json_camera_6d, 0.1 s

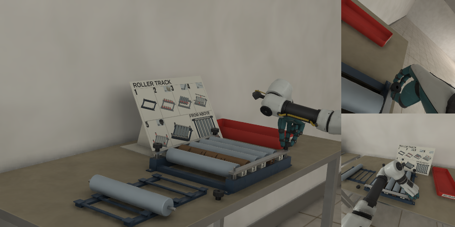R 415 105 1848, -5 98 19, 68 -11 73, 21, tips 17 28 124, 25 64 126, 3 63 125, -10 43 56, -22 41 51. Base. Camera 532, 5 -98 -19
{"arm": {"position": [0.415, 0.105, 1.848], "rotation": [-0.731, -0.167, 0.661, 0.680, -0.107, 0.725], "gripper": 0.021, "thumb": [0.017, 0.028, 0.124], "index": [0.025, 0.064, 0.126], "middle": [0.003, 0.063, 0.125], "ring": [-0.010, 0.043, 0.056], "little": [-0.022, 0.041, 0.051]}, "base": [0.000, 0.000, 0.000]}

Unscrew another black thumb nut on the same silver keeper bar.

{"arm": {"position": [0.415, 0.103, 1.848], "rotation": [-0.848, -0.142, 0.511, 0.528, -0.136, 0.838], "gripper": 0.006, "thumb": [0.020, 0.066, 0.106], "index": [0.020, 0.041, 0.116], "middle": [0.005, 0.046, 0.116], "ring": [-0.010, 0.044, 0.055], "little": [-0.021, 0.041, 0.051]}, "base": [0.000, 0.000, 0.000]}
